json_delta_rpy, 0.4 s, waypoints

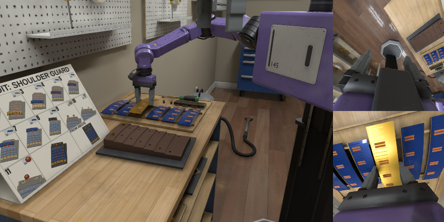R 436 -499 62, 1 0 -100, 75 -67 0, 56. L 485 157 435, 0 0 -100, 0 -100 0, 94. Base. Camera 762 610 462, -34 -87 -36, -93 36 1

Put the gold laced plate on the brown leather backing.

{"right": {"position": {"x": 3.4, "y": 51.3, "z": 41.9}, "rotation": {"roll": -0.3, "pitch": 0.6, "yaw": 0.7}, "grip": 0.47}, "left": {"position": {"x": -0.4, "y": 0.2, "z": -0.3}}}
